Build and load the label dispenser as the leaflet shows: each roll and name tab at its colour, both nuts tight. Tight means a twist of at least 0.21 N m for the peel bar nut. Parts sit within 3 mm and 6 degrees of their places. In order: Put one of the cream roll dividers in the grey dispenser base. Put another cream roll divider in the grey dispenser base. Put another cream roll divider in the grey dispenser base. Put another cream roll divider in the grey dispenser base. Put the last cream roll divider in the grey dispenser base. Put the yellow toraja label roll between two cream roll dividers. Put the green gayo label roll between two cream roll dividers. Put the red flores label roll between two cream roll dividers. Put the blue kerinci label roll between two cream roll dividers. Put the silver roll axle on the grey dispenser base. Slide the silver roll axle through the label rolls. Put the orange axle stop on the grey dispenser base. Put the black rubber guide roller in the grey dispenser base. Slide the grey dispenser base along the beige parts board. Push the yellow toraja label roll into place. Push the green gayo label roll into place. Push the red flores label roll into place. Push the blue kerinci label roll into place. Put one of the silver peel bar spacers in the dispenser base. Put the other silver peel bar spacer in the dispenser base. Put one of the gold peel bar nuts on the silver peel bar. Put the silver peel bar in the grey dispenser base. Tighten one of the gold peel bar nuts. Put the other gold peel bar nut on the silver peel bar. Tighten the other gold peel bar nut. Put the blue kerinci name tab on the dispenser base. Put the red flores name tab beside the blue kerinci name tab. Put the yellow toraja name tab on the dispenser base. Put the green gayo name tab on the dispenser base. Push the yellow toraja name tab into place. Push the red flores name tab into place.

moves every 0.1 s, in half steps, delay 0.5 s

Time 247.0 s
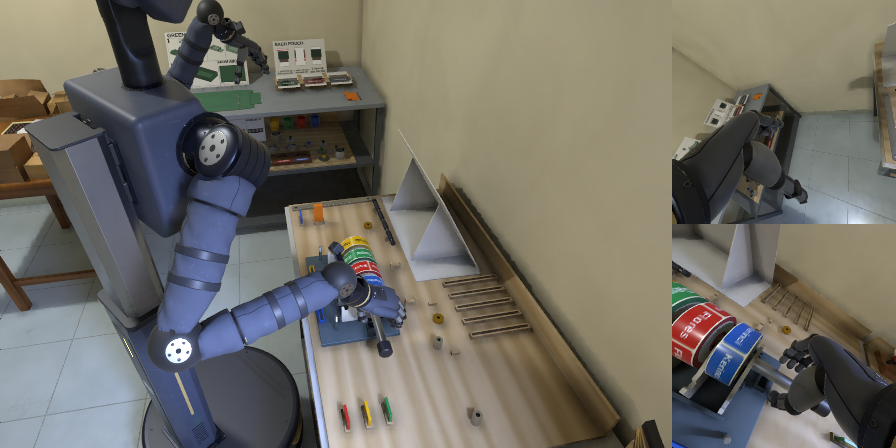C538 R523700414496599515598500521046t515517624i521578625m504577625r487577621l473580609e431654363 L434618590500600500433500426096t515512623i521394624m504394625r487393622l472396602e369632568

R508498471499502498500
hold
hold
hold
hold
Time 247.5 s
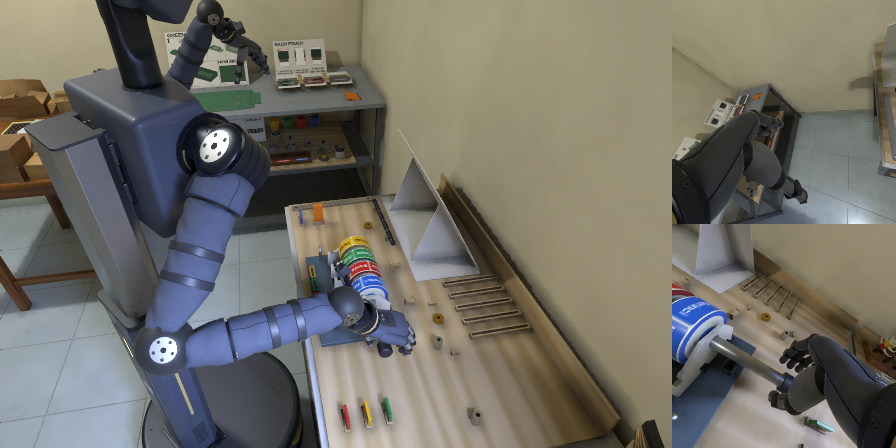C538 R526701397497599516598500518046t515517624i521578625m504577625r487577621l473580609e429647357 L434618590500600500433500426096t515512623i521394624m504394625r487393622l472396602e369632568

hold
R497504497
R495506493
R493506492
R493504494
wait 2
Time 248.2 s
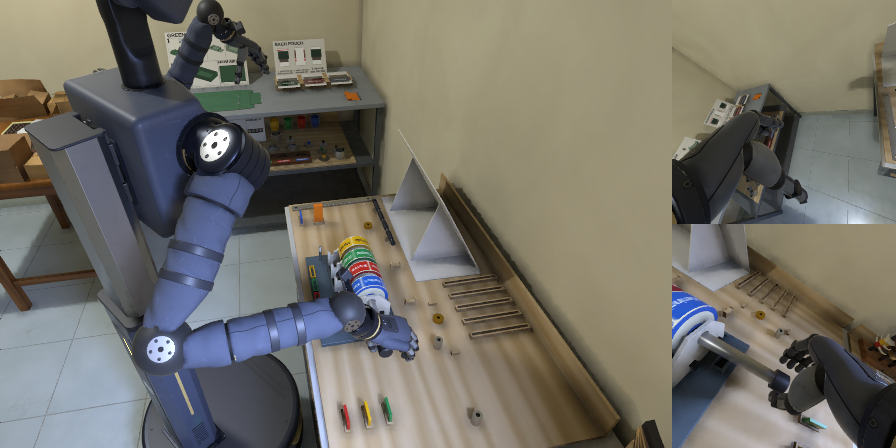C538 R527700395498599515598500518046t515517624i521578625m504577625r487577621l473580609e429646357 L434618590500600500433500426096t515512623i521394624m504394625r487393622l472396602e369632568

hold
Rt500505500i500496500m500495500r500495500l500495500
R500500500
Ri500496500m500495500l500495500
Rt499503500i500496500m500495500r500496500l499495500
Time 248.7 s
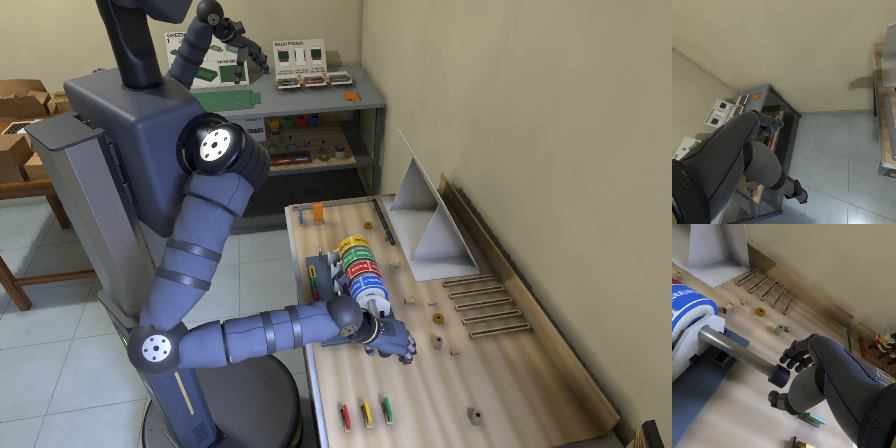C538 R526702393498599515598500518046t515517624i521578625m504577625r487577621l473580609e428645356 L434618590500600500433500426096t515512623i521394624m504394625r487393622l472396602e369632568

Rt499503500i500496500m500495500r500496500l499495500
Rt500503500i500496500m500495500r500496500l500495500
Rt500504500i500496500m500495500r500496500l500495500
Rt500504500i500496500m501500500r500496500l500495500
Rt500499500i500496500r500496500l500495500
Rt500503500i500499500m500497499r500495500
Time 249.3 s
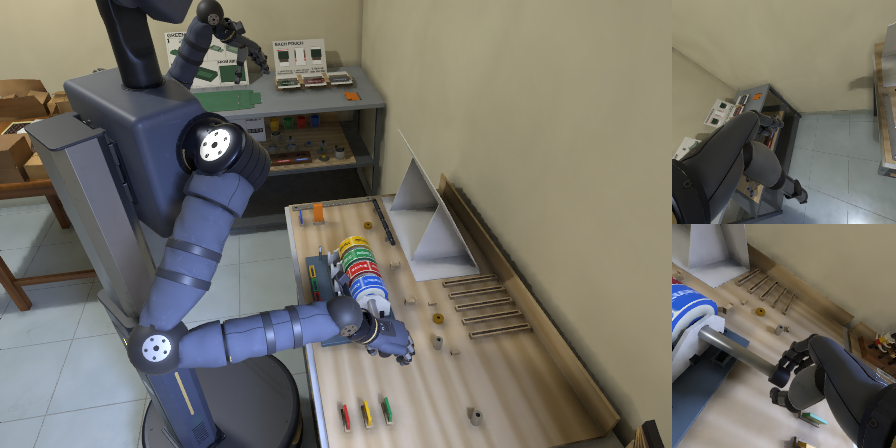C538 R526702393498599515598500518034t515522624i521572625m504570625r487571621l472572609e428645357 L434618590500600500433500426096t515512623i521394624m504394625r487393622l472396602e369632568

Rt501511498i500496499m500494499
Rt502519495i500493498m500493498
Rt501514496i500494498m500495498
Rt501514496i499492498m500493498r500499500l500499500
Ri499491498
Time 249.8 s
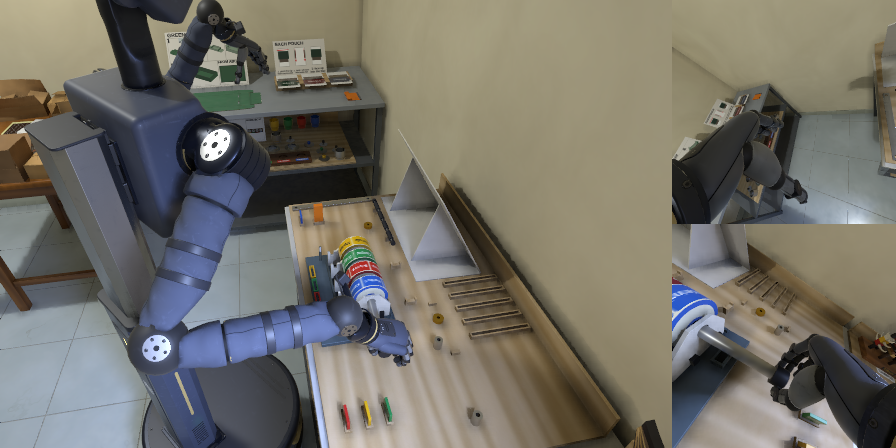C538 R526702393498599515598500518029t515523624i521568626m504568626r487565621l472565609e428645357 L434618590500600500433500426096t515512623i521394624m504394625r487393622l472396602e369632568

Rt501514497
hold
Rt501515496i500491498
R503498501t501516496
R503496503498498501500m501493498
R502494506497496499500t501517496
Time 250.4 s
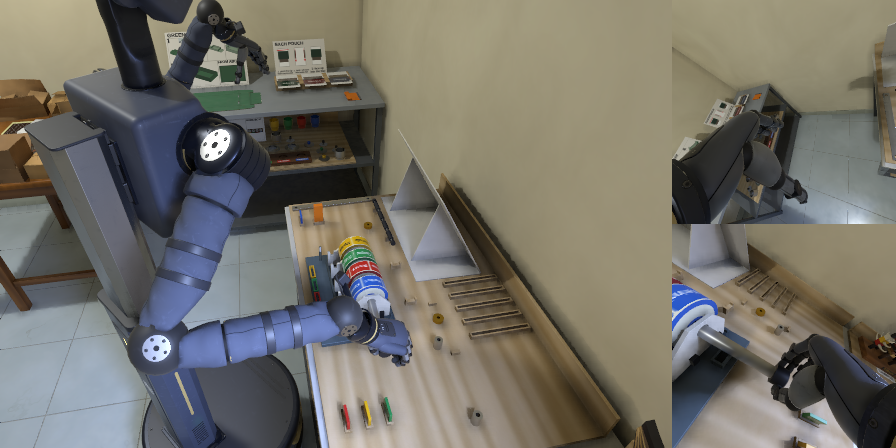C538 R526702393498599515598500518026t515526624i521568625m504567626r487561621l473563609e428645357 L434618590500600500433500426096t515512623i521394624m504394625r487393622l472396602e369632568

R501496508i499490497
R499498509t500517495m500492497
R498500512
R498500512
R498498512t501518495m501492497
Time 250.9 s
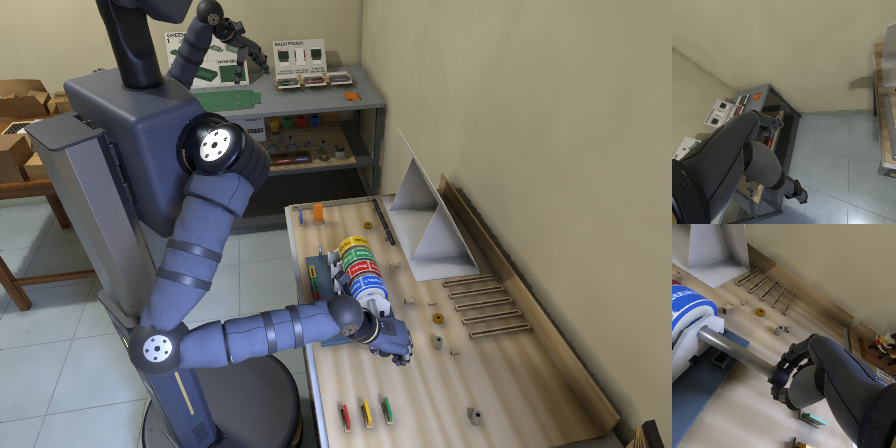C538 R526701394497599515598500518026t515526624i521568625m504566626r487561621l473563609e428645356 L434618590500600500433500426096t515512623i521394624m504394625r487393622l472396602e369632568

R496500512t501520494i500489497
R496500512
R496500512
R498500512
R498500512
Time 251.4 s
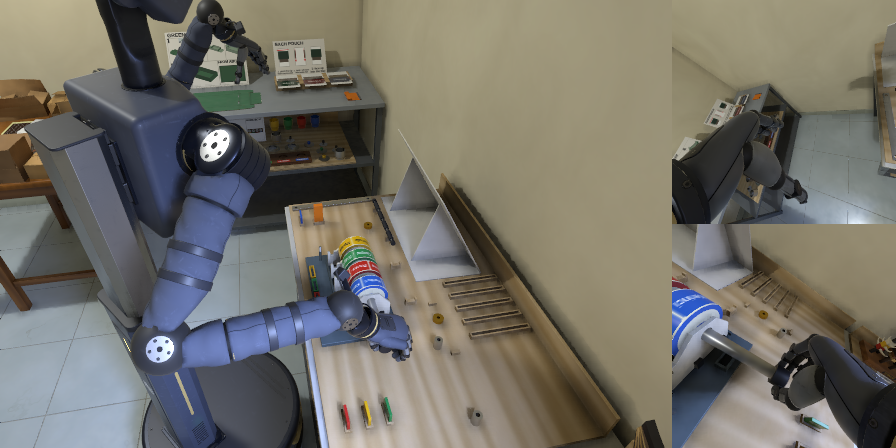C538 R526701396498599514598499519026t515526624i521567625m503566626r487561621l473563609e429646357 L434618590500600500433500426096t515512623i521394624m504394625r487393622l472396602e369632568

R496500512
R498500512
R498500512
R498500512
R498500512
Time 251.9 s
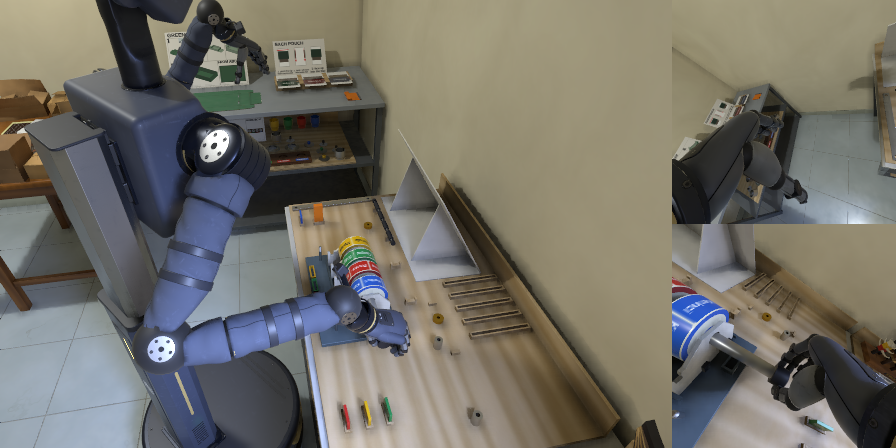C538 R525701399498599514598499519025t515526624i521567625m504566626r487561621l473563609e428648359 L434618590500600500433500426096t515512623i521394624m504394625r487393622l472396602e369632568

R498500512
R496500512
R496502512
R496502512
R495500515
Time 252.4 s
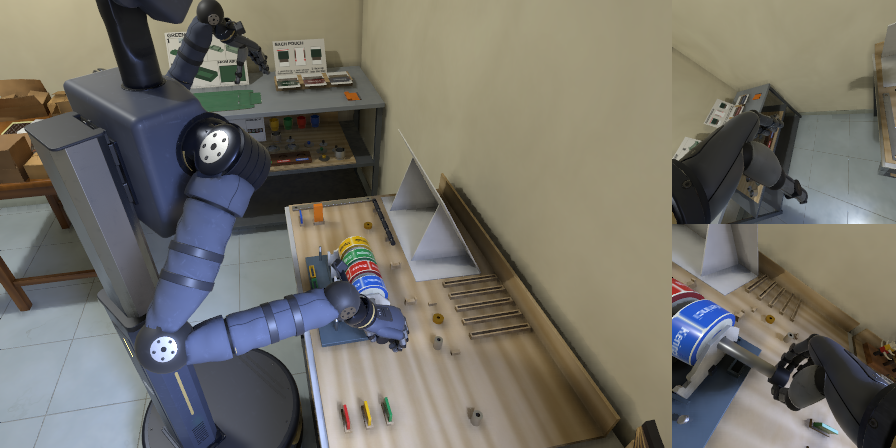C538 R525701402498599514598499519025t515526624i521567625m504566626r487561621l473563609e428650360 L434618590500600500433500426096t515512623i521394624m504394625r487393622l472396602e369632568

R495500515
R496500512
R496502512
R496502512
R496502512
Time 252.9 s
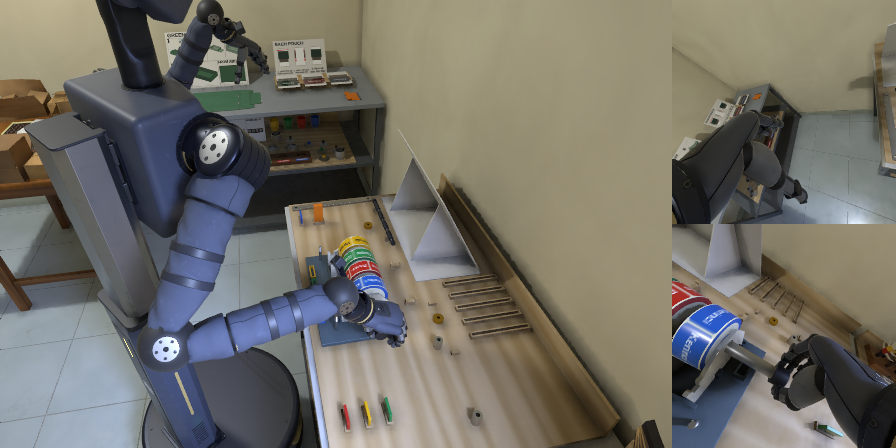C538 R524701405498599514598499519025t515526624i521567625m504566626r487561621l473563609e428651362 L434618590500600500433500426096t515512623i521394624m504394625r487393622l472396602e369632568

R499500498
hold
R500502496t500518495i499488497m501491497
hold
hold
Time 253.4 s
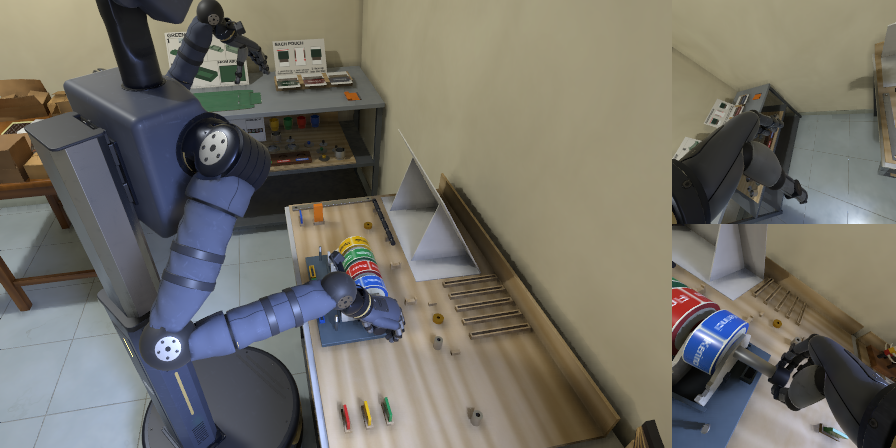C538 R524701408498599514598499519025t515527624i521568625m504567626r487561621l473563609e428653364 L434618590500600500433500426096t515512623i521394624m504394625r487393622l472396602e369632568

hold
hold
hold
hold
hold
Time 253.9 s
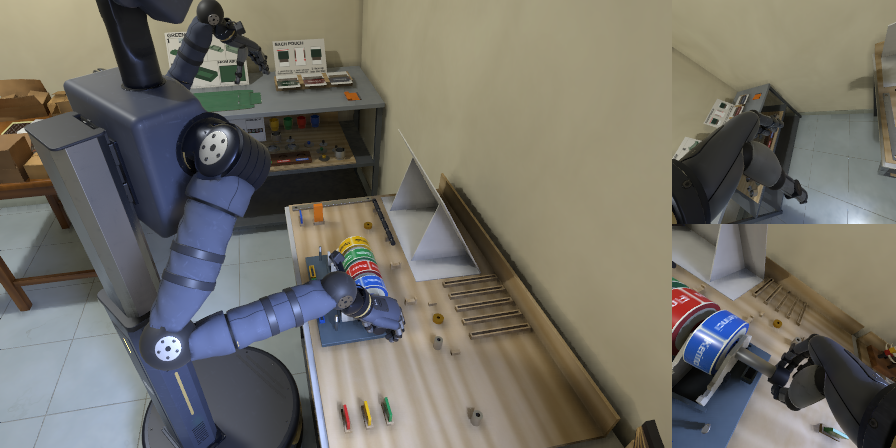C538 R524701408498599514598499519025t515527624i521568625m504566626r487561621l473563609e428653363 L434618590500600500433500426096t515512623i521394624m504394625r487393622l472396602e369632568

R500502500
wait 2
R500500500
R502498499
R503498501
R502498504
R500498506
R499498507
R499500507
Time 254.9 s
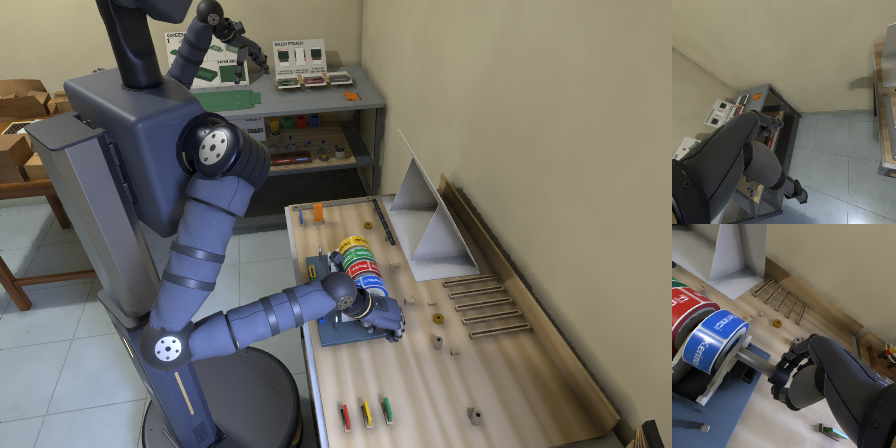C538 R524701408498599514598499519025t515527624i521568625m504566626r487561621l473563609e428653363 L434618590500600500433500426096t515512623i521394624m504394625r487393622l472396602e369632568

R499500509
R498498512
R496498512
R496500512
R497498510
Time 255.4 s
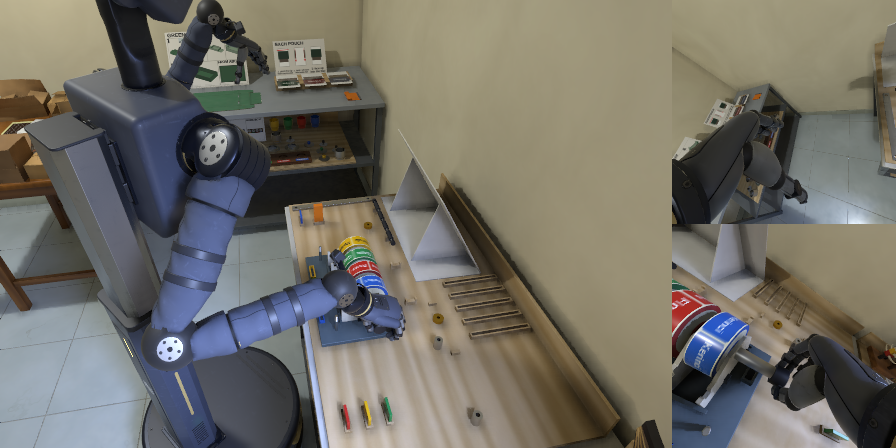C538 R524700409498599514598499519025t515526624i521567625m504566626r487561621l473563609e428653364 L434618590500600500433500426096t515512623i521394624m504394625r487393622l472396602e369632568

R497498510
R496498512
R497498514e507500495
R499498513e513494488
R498498512e512492487
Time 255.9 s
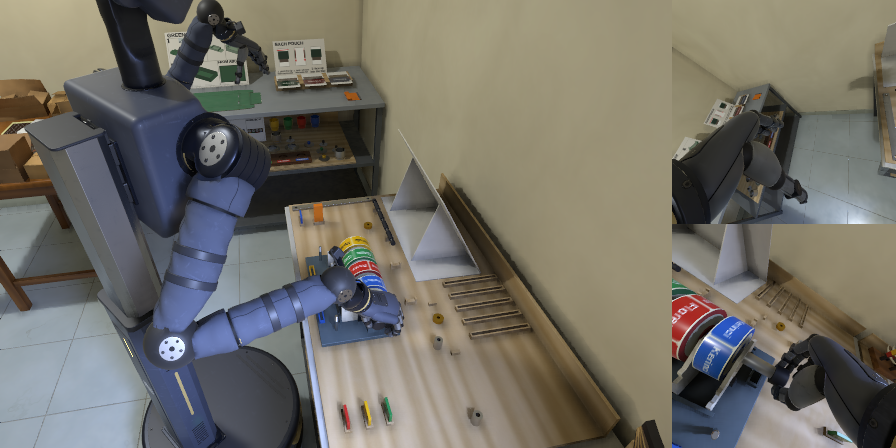C538 R523700411498599514598499519025t515526624i521567625m504566626r487561621l473563609e428655365 L434618590500600500433500426096t515512623i521394624m504394625r487393622l472396602e369632568

R498498512e511492489
R497500510e511494489
R497500510e511494489
R497500510e513494488
R498500512
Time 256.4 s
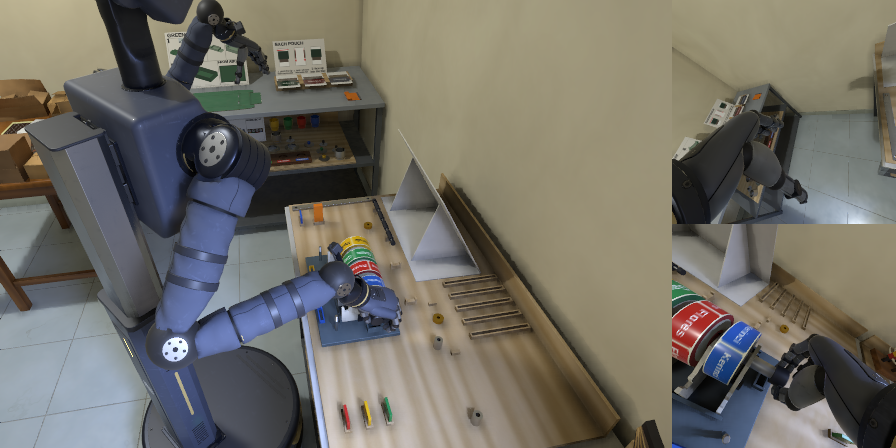C538 R523700415498599514598500519025t515526624i521567625m504566626r487561621l473563609e429655365 L434618590500600500433500426096t515512623i521394624m504394625r487393622l472396602e369632568

R498500512t499519495
R499500513
R496500512
R496500512
R498498512
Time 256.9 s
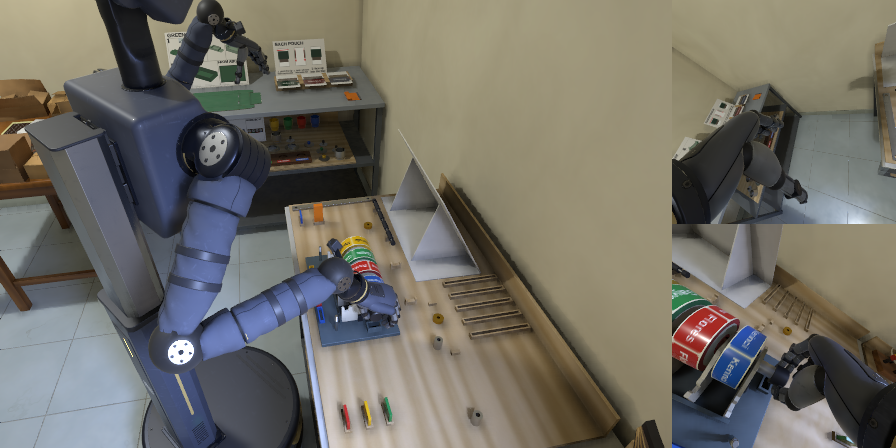C538 R522700418498599514598500519025t515526624i521567625m504566626r487561621l473563609e432654362 L434618590500600500433500426096t515512623i521394624m504394625r487393622l472396602e369632568

R497498510
R497498508
R499500507
R499500507
R499500507
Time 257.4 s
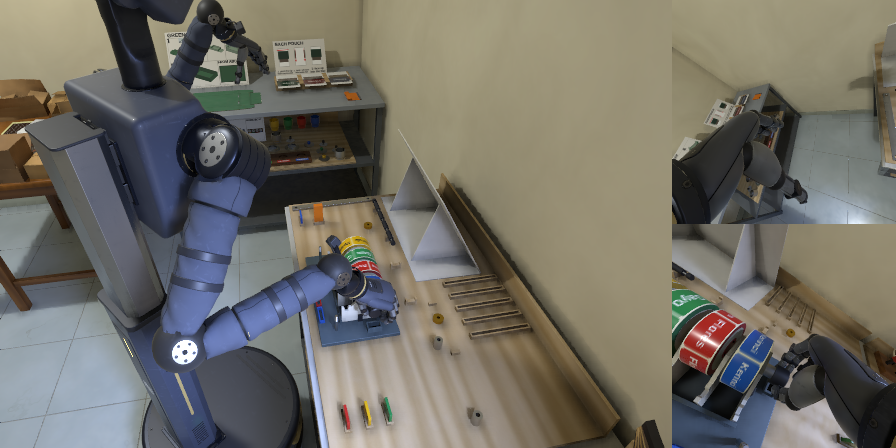C538 R522700421498599514598499519025t515526624i521567625m504566626r487561621l473563609e432655364 L434618590500600500433500426096t515512623i521394624m504394625r487393622l472396602e369632568

R499500507
R500500504
R500500504
R500500504
R498500505
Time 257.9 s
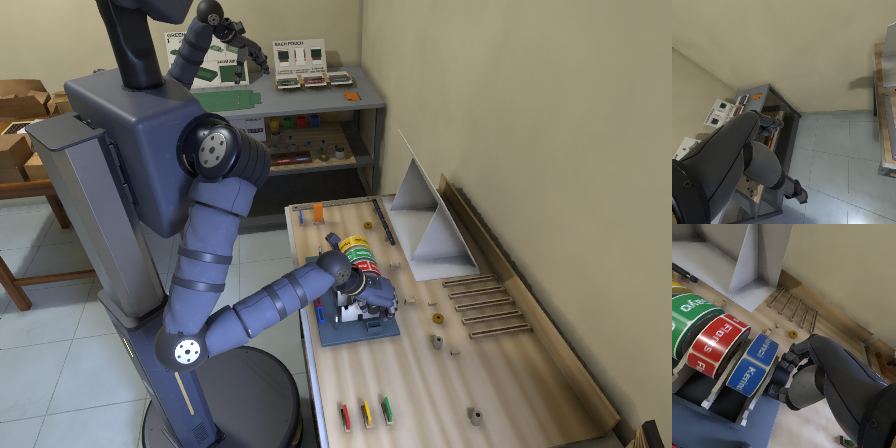C538 R521700423498599514598499519025t515526624i521567625m504566626r487561621l473563609e432657365 L434618590500600500433500426096t515512623i521394624m504394625r487393622l472396602e369632568

R499502507
R499502507
hold
R500500500
hold
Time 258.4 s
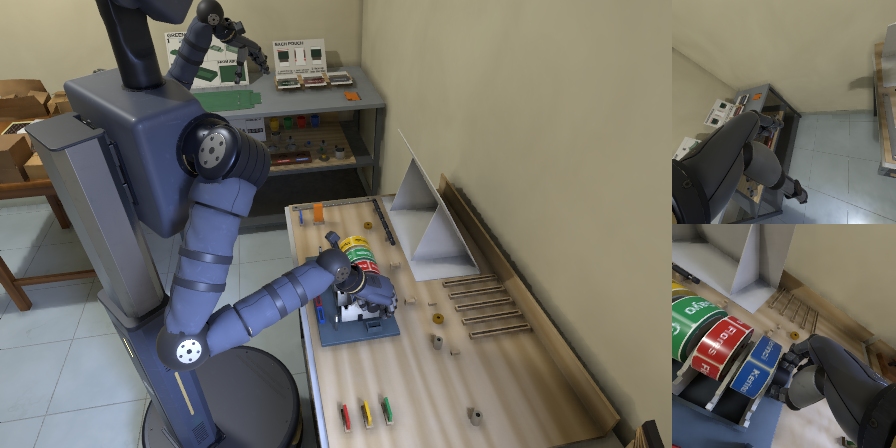C538 R521700424498599514598499519025t514526624i521567625m504566626r487561621l473563609e433658366 L434618590500600500433500426096t515512623i521394624m504394625r487393622l472396602e369632568

hold
hold
hold
hold
hold
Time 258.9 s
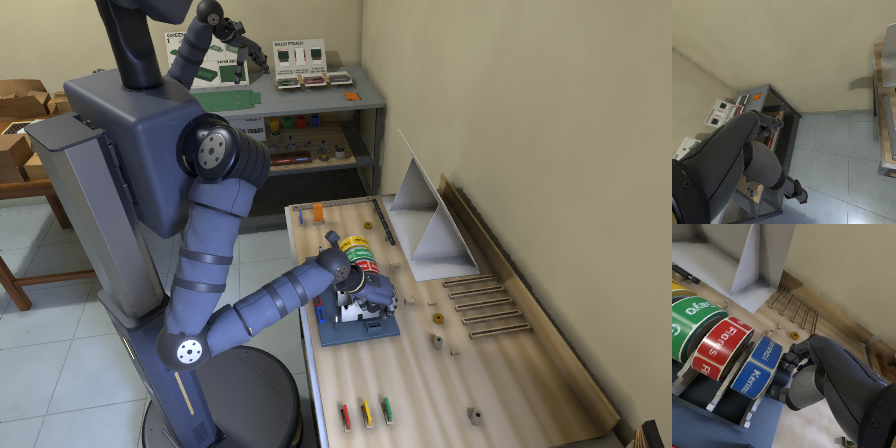C538 R521700424498599514598499519026t514526624i521567625m504566626r487561621l473563609e433658367 L434618590500600500433500426096t515512623i521394624m504394625r487393622l472396602e369632568

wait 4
R498502501t500511497i500494498m501495498
Rt500501500i500499500m500499500
R500502500t500499500i500501500m500501500r500502500l500502500
Rt500497500i500502500m500503500r500503500l500503500
Rt500497500i500504500m500504500r500505500l500505500
Rt500493500i500507500m500508500r500510500l500510500
Rt501494500i500507500r500511500l500512500
Rr500510500l500510500
Rm500501499
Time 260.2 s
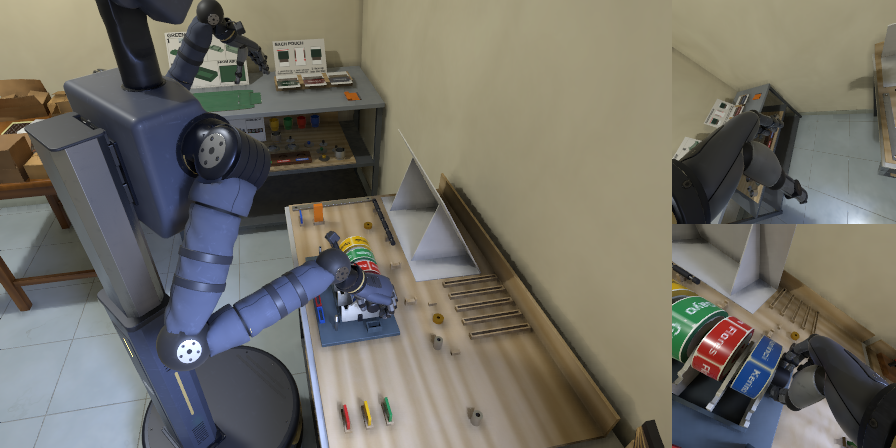C538 R521700424498599514598499519029t514524625i521569625m504568626r487562621l473564609e433658366 L434618590500600500433500426096t515512623i521394624m504394625r487393622l472396602e369632568

hold
hold
hold
R499496498
R501490493
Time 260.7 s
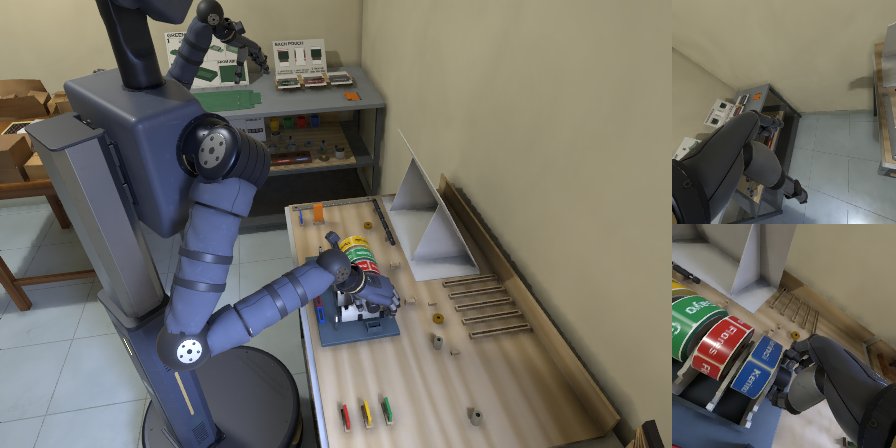C538 R521701424498599514598499519044t515517624i521576625m504576626r487575621l473578609e433658366 L434618590500600500433500426096t515512623i521394624m504394625r487393622l472396602e369632568

R502484488i500499500
R499478483
R497472482t500501500
R495462483
R491452484501502502500
R490442487
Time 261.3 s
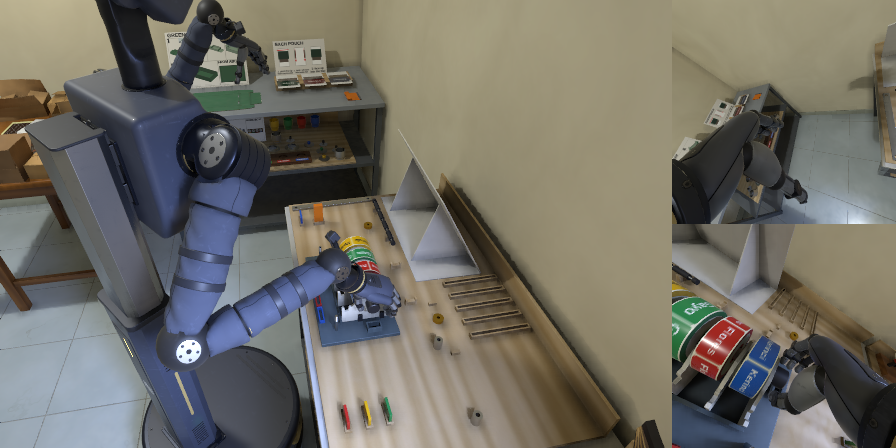C538 R521699423498599514598499519044t515517624i521577625m504576625r487577621l473578609e433657366 L434618590500600500433500426096t515512623i521394624m504394625r487393622l472396602e369632568

R492446490
R493468494501500502500
R497490499
hold
hold
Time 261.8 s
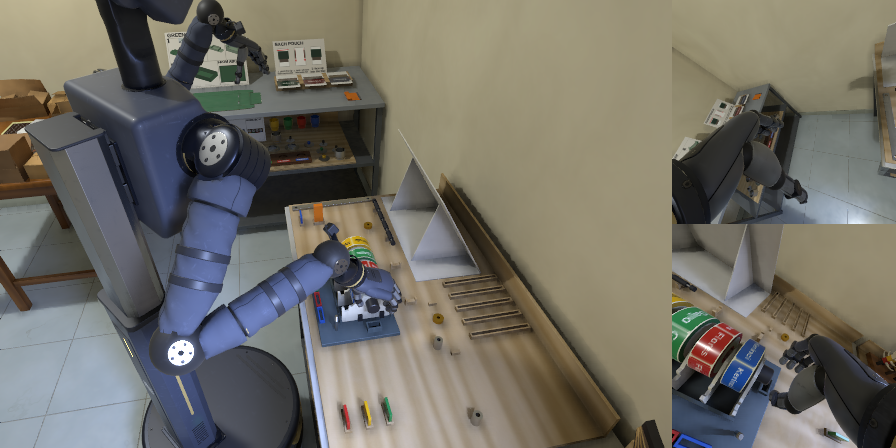C538 R520689419497599515598500519043t515518624i521576625m504576625r487577621l473578609e433653361 L434618590500600500433500426096t515512623i521394624m504394625r487393622l472396602e369632568

hold
Rt500499500i500501500
Rt500494501i499508501m500491495r501496499l500499500
Rt500483501i497518501m501478482r501482489l502486498
Rt500476499i495524499m502470464r502464467l505467484
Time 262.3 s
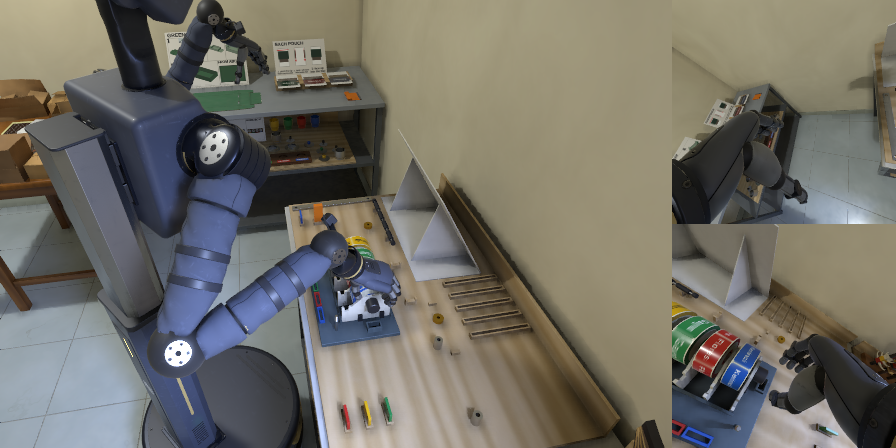C538 R519683418497599515598501518043t515518624i521576625m504576625r487577621l473578609e434650358 L434618590500600500433500426096t515512623i521394624m504394625r487393622l472396602e369632568

Rt500477497i495520497m502478460r502471455l506462463
Ri497512497m501491470r502485459l505476458
Rt500493499m501498488r501498478l501494471
Rm500500495l500500488
Rm500500497r500500498l500502495
Rr500500498l500501497
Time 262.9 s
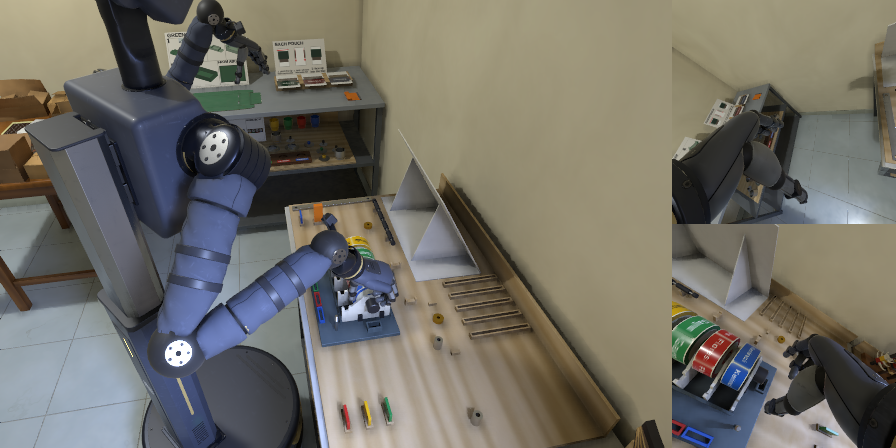C538 R519683418497599515598501519059t515498625i517598626m505548597r489547599l476552600e434650358 L434618590500600500433500426096t515512623i521394624m504394625r487393622l472396602e369632568

Rr500500499l500501497
hold
hold
hold
hold
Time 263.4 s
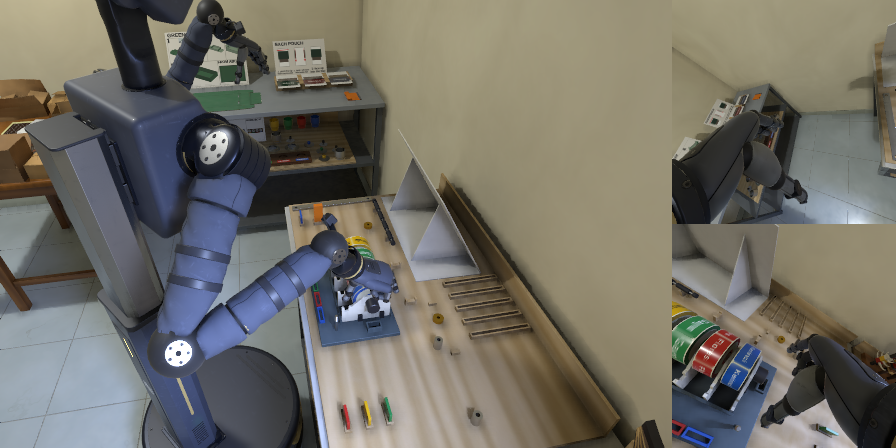C538 R519683418497599515598501519072t515488623i515606624m506544575r490540567l479539562e434650358 L434618590500600500433500426096t515512623i521394624m504394625r487393622l472396602e369632568

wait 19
L500498500
Re496492502 L500492500e500492500
Re492484506 L500482500e500482500
R500502500e489476509 L500474500e500474500
Re487474510 L500468500e500468500
Re487470510 L500466500e498464501
Re487470510 L500464500e498464501
Re489470511 L499466498e500466500
R500498500e490474508 L499468498e500470500
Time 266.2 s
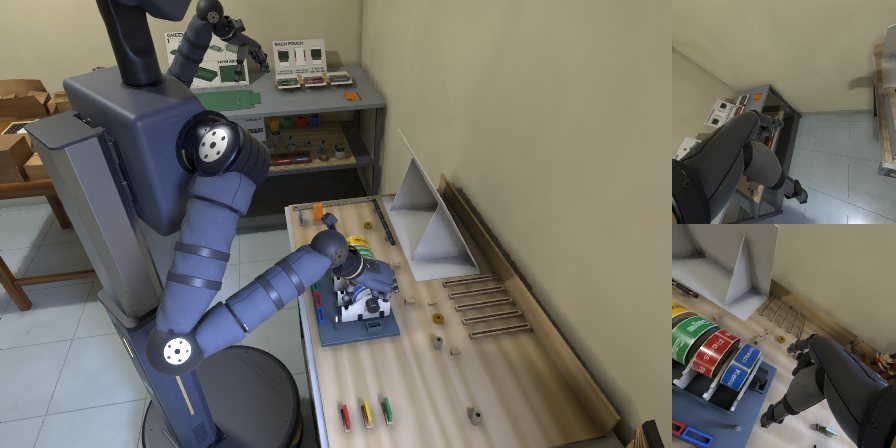C538 R519683418497599515598501519072t515488623i515606624m506544574r490540566l479539560e433649359 L434616590500600500433500426096t515512623i521394624m504394625r487393622l472396602e369630568

Re494478507 L500476500e500476500
L500484500
L500492500
hold
hold
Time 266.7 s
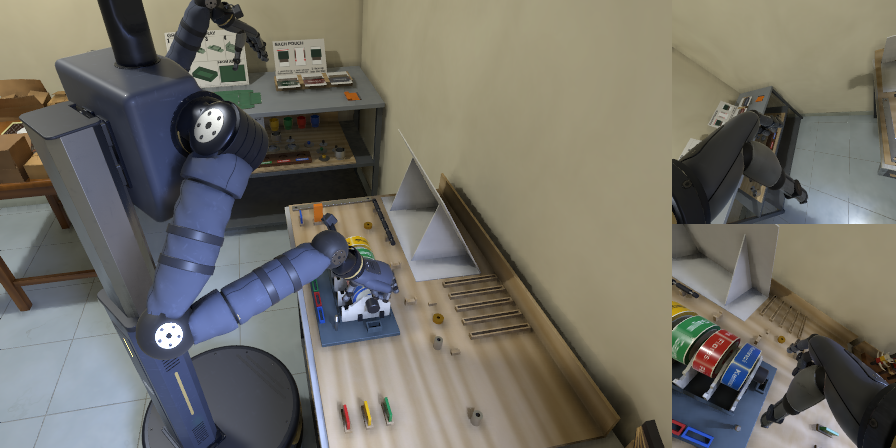C538 R519683418497599515598501519072t515488623i515606624m506544574r490540566l479539560e430641361 L434607590500600500433500426096t515512623i521394624m504394625r487393622l472396602e369621568

hold
hold
hold
hold
R495498519t500505501i500488502e506498500
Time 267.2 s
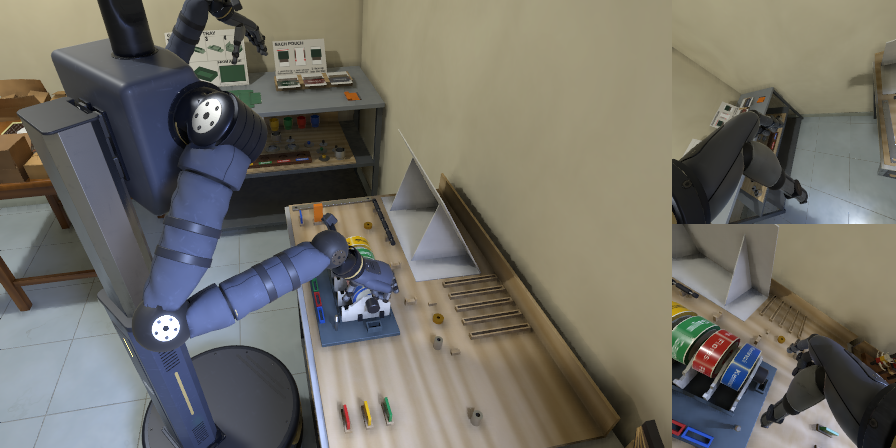C538 R519683418497599515598501519072t515488623i515606624m506544574r490540566l479539560e429638362 L434603590500600500433500426096t515512623i521394624m504394625r487393622l472396602e369618568

R490496543t500511501i500482502e514504503
R483494570t500515501i500484501e517524521
R477494587502500499500t500513500i500488500e525536529
R477494596t500512500i500495500e530542537
R479494597t500506500i500495500e544542538
R480496599503502501500t500506500e545546551
R479498602i500496500e550544553
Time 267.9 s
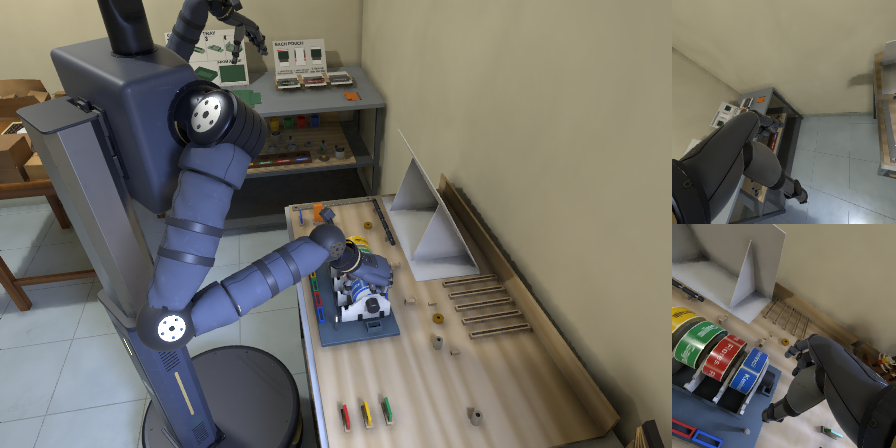C538 R518683424497599515598501519056t515496624i515591626m506544574r490540566l479539560e431638363 L434603590500600500433500426096t515512623i521394624m504394625r487393622l472396602e369617568

R479498602t501514499i501486499m500500498r500500498l500500498e547544563
R478496600t500503500i500496500m501500500r500500499l501500500e552538563
R476496599t500499500i500504500m500500501r500500501l500500501e545536568
R475498597502500499500r500500501e548530569
R472504596e551524566
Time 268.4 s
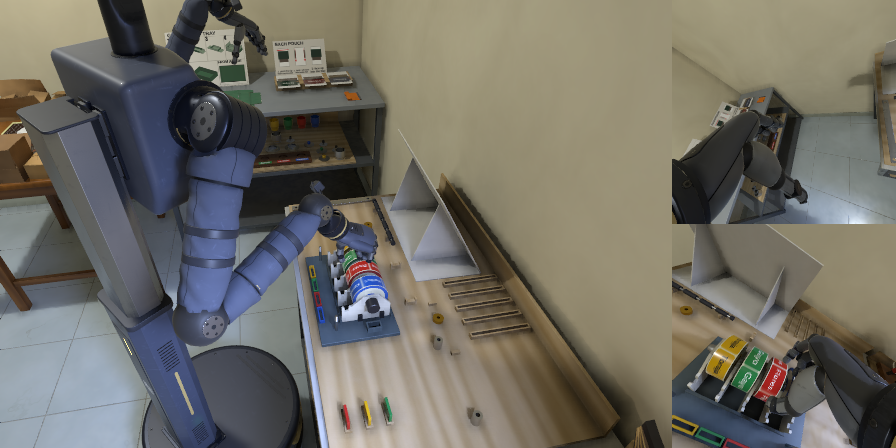C538 R512682450497599516598500517037t515510624i515582625m506544574r490540566l479539560e440650373 L434603590500600500433500426096t515512623i521394624m504394625r487393622l472396602e369617568

R469510593e547518567
R466514592t500499500e550512568
R462514593e560508568
R463514595e566502572
R465516594e559498580
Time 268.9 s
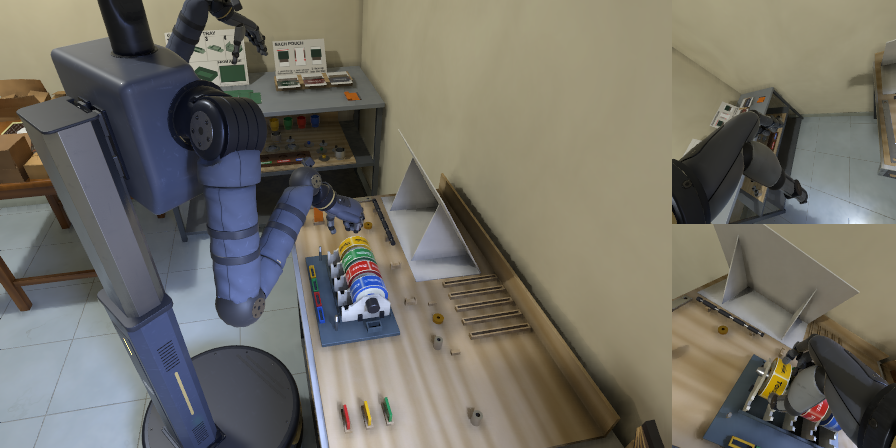C538 R505681477498599517599499517034t515513624i515581625m506544574r490540566l478539560e452660391 L434603590500600500433500426096t515512623i521394624m504394625r487393622l472396602e369617568

R467516593e527498586
R467516593
R468518586
R473520576
R482522555
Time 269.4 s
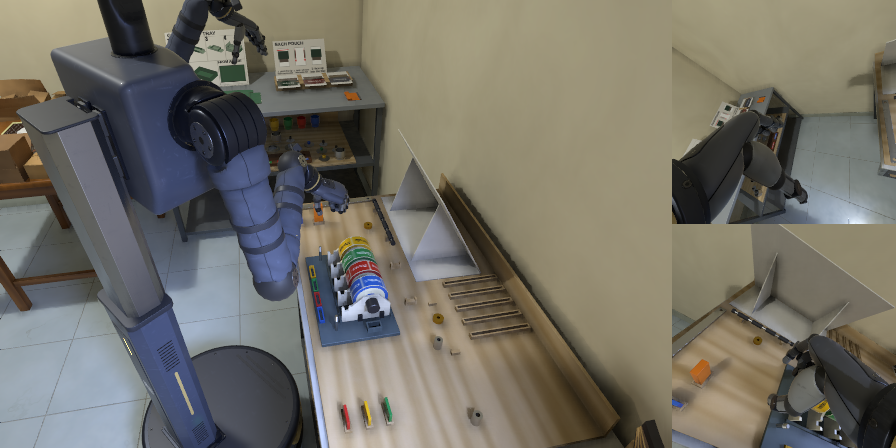C538 R496685502498599517599499517035t515512624i515581625m506544575r490540566l478539560e467663410 L434603590500600500433500426096t515512623i521394624m504394625r487393622l472396602e369617568

R488522535
R491520521e498496516
R491516515
hold
R496502502
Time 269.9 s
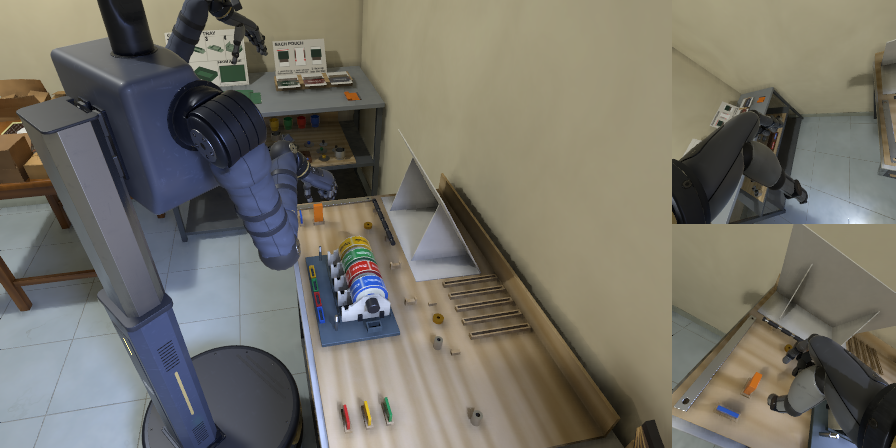C538 R488690525497599517598500517035t515512624i515581625m506544575r490540566l478539560e467662432 L434603590500600500433500426096t515512623i521394624m504394625r487393622l472396602e369617568

hold
hold
R502500499
hold
hold
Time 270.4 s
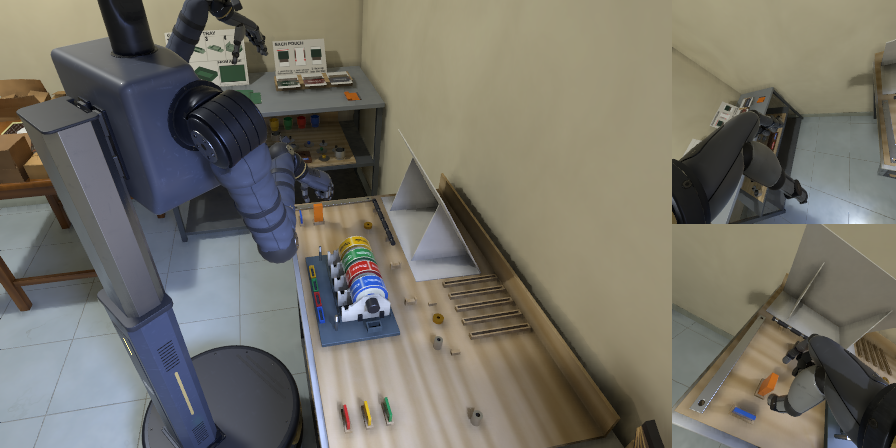C538 R486694529498598517598499517035t515512624i515581625m506544575r490540566l478539560e466661437 L434603590500600500433500426096t515512623i521394624m504394625r487393622l472396602e369617568

hold
R500508500
R500518500
R498526501
R496528502501500502500
R498528501
R500524500
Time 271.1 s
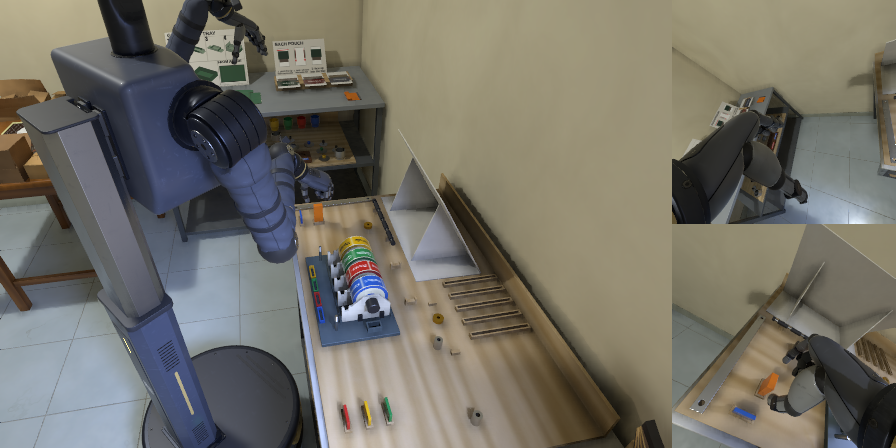C538 R486694529497598517598500517035t515512624i515581625m506544575r490540566l478539560e466661437 L434603590500600500433500426096t515512623i521394624m504394625r487393622l472396602e369617568

R502518499
R500512500
R500508500
hold
hold
